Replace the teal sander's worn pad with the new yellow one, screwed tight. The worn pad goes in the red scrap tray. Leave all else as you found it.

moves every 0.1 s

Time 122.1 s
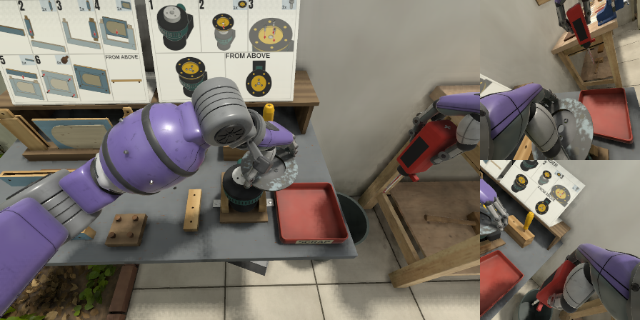C550 R590575315500600500478500598035t516521624i520571625m505571625r488563621e630529225 L523596318502600501424502435096t515522618i521389621m504390623r488392621e434576282 E500550

L549502491
L549505489501501500500
L545516491501501500500
L538528494500501499500
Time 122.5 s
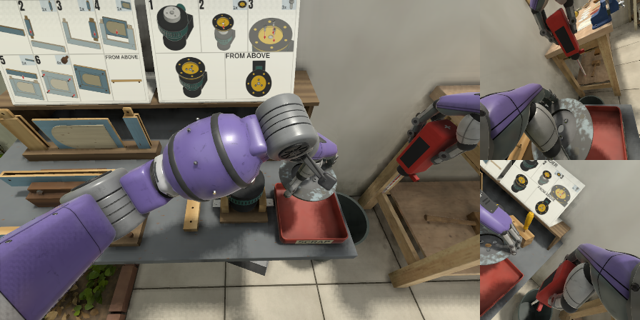C550 R590575315500600500478500598035t516521624i522571625m505572625r488563621e630529225 L543601314501600501423502437096t515522618i522389621m504390623r488392621e453577285 E500550

L526539497500501499500
L516546498e508514488
L508544498e502513488
L503538499e499513489
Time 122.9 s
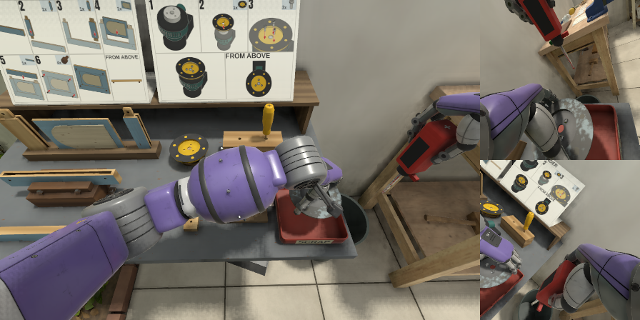C550 R590575315500600500478500598035t516521624i522571625m505572625r488564621e630529225 L550617313501600501422502437096t515522618i522389621m504390623r488392621e458583280 E500550

L501529499
L500521499
L500509500
L500503500t498496501r500504501
